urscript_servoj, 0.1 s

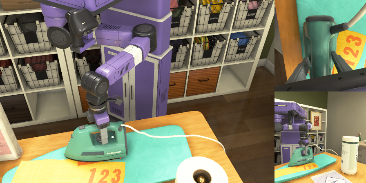R joints -112 93 92 118 -92 -87 28, 543 374 133, 0 0 -100, 55 83 0, 62. Torso joints 470. Camera 1083 887 958, -65 -41 -63, -53 85 0
servoj([-1.9527, 1.6316, 1.6004, 2.0535, -1.6090, -1.5174, 0.4891])
rq_move(112)
set_torso([0.470])

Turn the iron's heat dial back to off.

servoj([-1.9505, 1.6413, 1.6177, 2.0482, -1.6113, -1.4980, 0.4150])
set_torso([0.466])
